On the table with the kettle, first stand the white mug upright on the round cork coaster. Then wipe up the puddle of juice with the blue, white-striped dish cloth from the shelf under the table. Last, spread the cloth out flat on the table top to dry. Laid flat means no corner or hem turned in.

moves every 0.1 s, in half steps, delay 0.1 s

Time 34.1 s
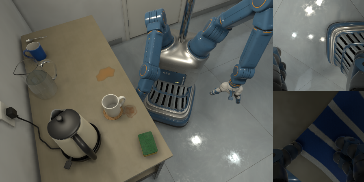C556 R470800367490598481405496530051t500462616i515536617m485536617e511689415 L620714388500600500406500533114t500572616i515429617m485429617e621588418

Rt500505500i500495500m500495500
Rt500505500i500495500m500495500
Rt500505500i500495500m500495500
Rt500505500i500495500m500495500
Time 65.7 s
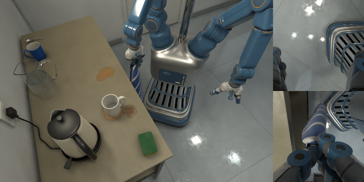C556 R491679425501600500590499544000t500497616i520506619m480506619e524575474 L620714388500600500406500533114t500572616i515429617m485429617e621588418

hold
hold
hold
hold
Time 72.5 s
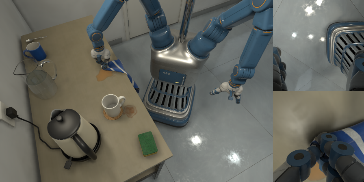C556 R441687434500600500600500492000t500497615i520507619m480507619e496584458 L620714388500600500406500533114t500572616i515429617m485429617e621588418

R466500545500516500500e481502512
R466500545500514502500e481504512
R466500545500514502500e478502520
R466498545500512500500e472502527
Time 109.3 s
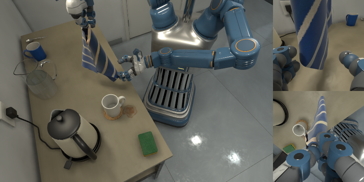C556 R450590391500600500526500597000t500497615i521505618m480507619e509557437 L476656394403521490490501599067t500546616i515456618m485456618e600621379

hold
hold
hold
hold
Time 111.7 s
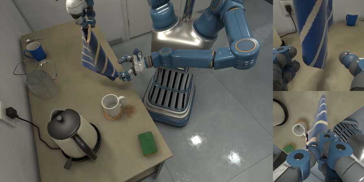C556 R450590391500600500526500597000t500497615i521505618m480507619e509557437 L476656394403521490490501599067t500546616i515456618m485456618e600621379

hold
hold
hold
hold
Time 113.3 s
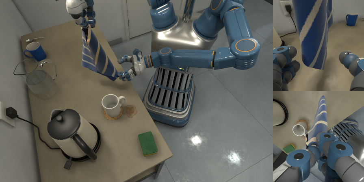C556 R450590391500600500526500597000t500497615i521505618m480507619e509557437 L476656394403521490490501599067t500546616i515456618m485456618e600621379

hold
hold
hold
hold
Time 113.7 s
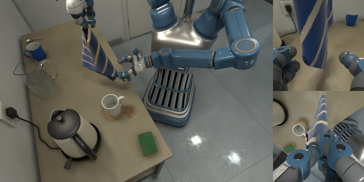C556 R450590391500600500526500597000t500497615i521505618m480507619e509557437 L476656394403521490490501599067t500546616i515456618m485456618e600621379

hold
hold
hold
hold
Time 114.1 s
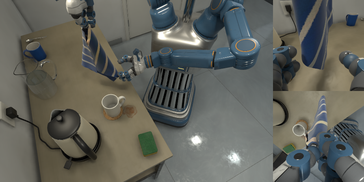C556 R450590391500600500526500597000t500497615i521505618m480507619e509557437 L476656394403521490490501599067t500546616i515456618m485456618e600621379

hold
hold
hold
hold
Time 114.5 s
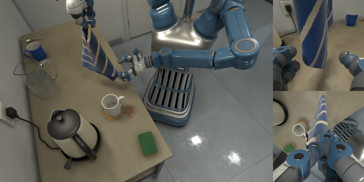C556 R450590391500600500526500597000t500497615i521505618m480507619e509557437 L476656394403521490490501599067t500546616i515456618m485456618e600621379

hold
hold
hold
hold
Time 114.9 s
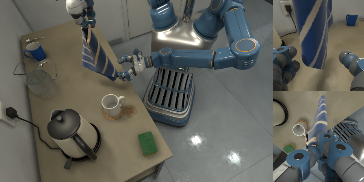C556 R450590391500600500526500597000t500497615i521505618m480507619e509557437 L476656394403521490490501599067t500546616i515456618m485456618e600621379

hold
hold
L497490484502508500500
L491482469502516500500
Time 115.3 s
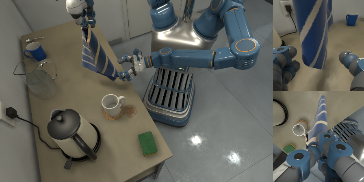C556 R450590391500600500526500597000t500497615i521505618m480507619e509557437 L476656394403521491491500600067t500546616i515456618m485456618e600621379

L479486472500518500500
L464492483500518500500
R498500502 L457498494500516500500
L458504500500510500500
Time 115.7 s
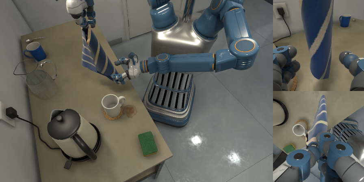C556 R450590391500600500526500597000t500497615i521505618m480507619e509557437 L470653388402521505505500600068t500546616i515456618m485456618e598622379

L464504503500506500500
L474504502
L488502503
L498500500
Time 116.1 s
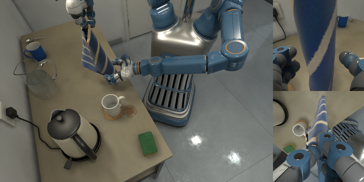C556 R450590391500600500526500597000t500497615i521505618m480507619e509557437 L463654389403521509509500600068t500546616i515456618m485456618e591624380

hold
hold
hold
hold
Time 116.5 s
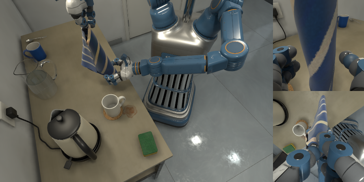C556 R450590391500600500526500597000t500497615i521505618m480507619e509557437 L463654388403521508509500600068t500546616i515456618m485456618e591624380

hold
hold
hold
hold
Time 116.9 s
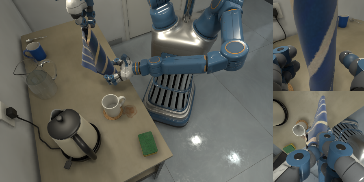C556 R450590391500600500526500597000t500497615i521505618m480507619e509557437 L463654388403521508509500600068t500546616i515456618m485456618e591624380

hold
Lt500495500i500505500m500505500
hold
Lt500495500i500505500m500505500
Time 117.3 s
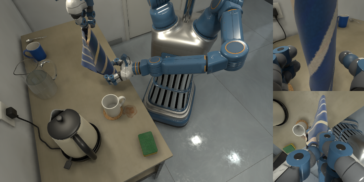C556 R450590391500600500526500597000t500497615i521505618m480507619e509557437 L463654388403521508509500600064t500544616i515457618m485457618e591624380

Lt500495500i500505500m500505500
Lt500495500i500505500m500505500
Lt500495500i500505500m500505500
Lt500495500i500505500m500505500
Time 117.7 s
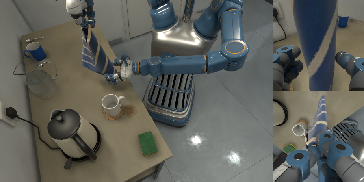C556 R450590391500600500526500597000t500497615i521505618m480507619e509557437 L463654388403521508509500600053t500539616i515462618m485462618e591624380

Lt500495500i500506500m500506500
Lt500495500i500506500m500506500
Lt500495500i500506500m500506500
Lt500495500i500506500m500506500
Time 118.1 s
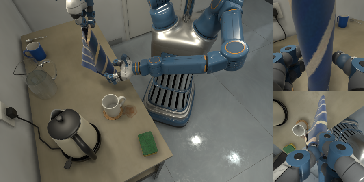C556 R450590391500600500526500597000t500497615i521505618m480507619e509557437 L463654388403521508509500600042t500533616i515468618m485468618e591624380

Lt500495500i500506500m500506500
Lt500495500i500506500m500506500
Lt500495500i500506500m500506500
Lt500495500i500506499m500506499
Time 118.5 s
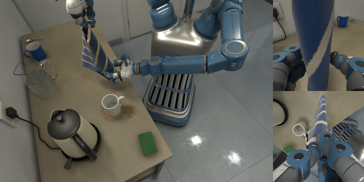C556 R450590391500600500526500597000t500497615i521505618m480507619e509557437 L463654388403521508509500600031t500528616i515474618m485474618e591624380

Lt500495500i500506499m500506499
Lt500495500i500506500m500506500
Lt500495500i500505500m500505500
Lt500495500i500505500m500505500
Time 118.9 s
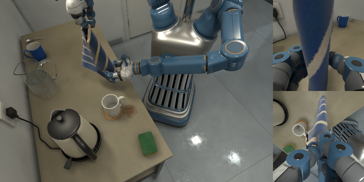C556 R450590391500600500526500597000t500497615i521505618m480507619e509557437 L463654388403521508509500600019t500522616i515480618m485480618e591624380

Lt500495500i500506500m500506500
Lt500495500i500506501m500506501
Lt500495500i500507503m500507503
Lt500495500i500508501m500508501
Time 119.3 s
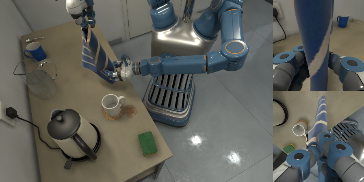C556 R450590391500600500526500597000t500497615i521505618m480507619e509557437 L463654388403521508509500600009t500517616i515486619m485486619e591624380

Lt500495500i500508499m500508499
Lt500495500
Lt500495500i500505498m500505498
Lt500494500
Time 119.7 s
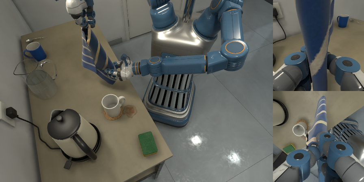C556 R450590391500600500526500597000t500497615i521505618m480507619e509557437 L463654388403521508509500600000t500512616i515492620m485492620e591624380

Lt500494500
Lt500494499
Lt500499499
Lt500495497i499500500m500501500
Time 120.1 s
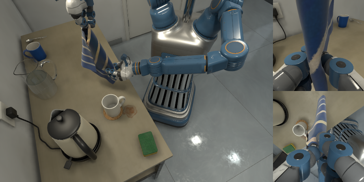C556 R450590391500600500526500597000t500497615i521505618m480507619e509557437 L463654388403521508509500600000t500508618i516492620m484491620e591624380

Lt500490494i499505497m500505497
Lt500486491i499509495m500509495
Lt500484489i499510494m501511494
Li499510494
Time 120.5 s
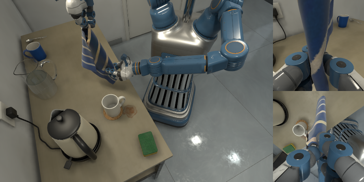C556 R450590391500600500526500597000t500497615i521505618m480507619e509557437 L463654388403521508509500600000t500508617i516493619m483493619e591624380

Lt500484490m502510495
Li498510495
Li497510494m504509495
hold
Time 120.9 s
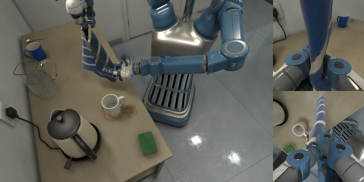C556 R450590391500600500526500597000t500497615i521505618m480507619e509557437 L463654388403521508509500600000t500504616i519494618m480496617e591624380

Li496512493m505509495
hold
hold
hold
hold
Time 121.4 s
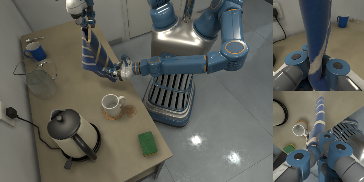C556 R450590391500600500526500597000t500497615i521505618m480507619e509557437 L463654388403521508509500600000t500504616i519495618m480497617e591624380

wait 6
R478504526500504500500 L488488499490500497500
R455508552500508500500 L476478496477500492500
R443508563500510500500 L470474497473500490500
R445510561500508500500 L472474499473498490500
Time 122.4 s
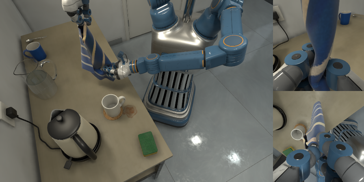C556 R444591398500600500530500595000t500497615i521505618m480507619e508556438 L459651388404526506509510599000t500504616i520495618m480497617e587617381

R449510553500508500500 L474472496473500490500
R448510551500512500500e470506505 L472472497473502490500
R444512549500514500500 L470472501471502489500
R442514547500514500500 L468470503471504487500
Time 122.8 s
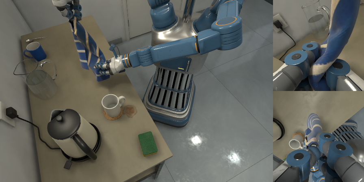C556 R431594410500600500538500593000t500497615i521505618m480507619e501555441 L453646387406533500511530595000t500504616i520495618m480497617e577601385

R440512546500514502500 L468466503471504487500
R440514546500514502500 L468468503470502485500
R442520543500514500500 L468468503470504485500
R444528543500514500500 L466468505471506487500
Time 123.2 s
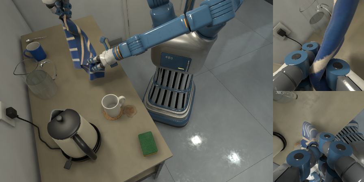C556 R418597420500600500547500588000t500497615i521505618m480507619e492558443 L445638388410543495518549585000t500504616i520495618m480497617e566585396

R449532541500516502500 L466470505473508486500
R453536536500518500500 L467470507472510484500
R455540536500518500500 L467470507472510482500
R453544536500518502500 L463470507472510484500
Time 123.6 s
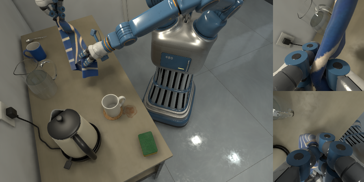C556 R407605429500600500558500581000t500497615i521505618m480507619e482563444 L438632389415551491530564571000t500503616i520495618m480497617e556578409

R455544536500518500500 L463472509474510484500
R457542534500518500500 L467472507474510484500
R461540532500516502500 L468472507477510486500
R468532527500512502500 L475480508481508488500
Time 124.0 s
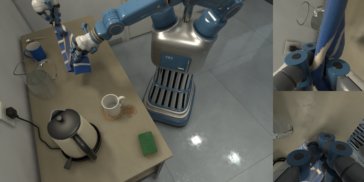C556 R396615436500600500569500572000t500497615i521505618m480507619e474568446 L429625390420559487544572554000t500503616i520495618m480497617e546578419

R483516514 L488488505487504493500
R494504505500502500500
hold
hold
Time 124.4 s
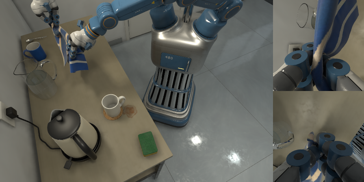C556 R393619439500600500572500569000t500497615i521505618m480507619e470572447 L427623391423562484549573548000t500503616i520495618m480497617e542580424

hold
hold
L500498500
hold
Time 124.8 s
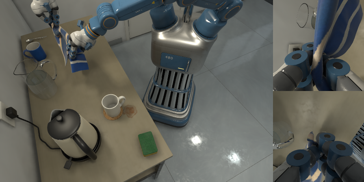C556 R393619439500600500572500569000t500497615i521505618m480507619e470572447 L427623391423561484548573548000t500503616i520495618m480497617e542580424

hold
hold
hold
hold
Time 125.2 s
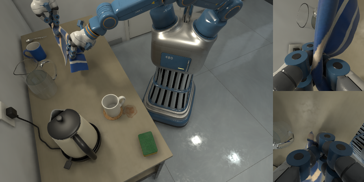C556 R393619439500600500572500569000t500497615i521505618m480507619e470572447 L427623391423561484548573548000t500503616i520495618m480497617e542580424

hold
hold
hold
hold
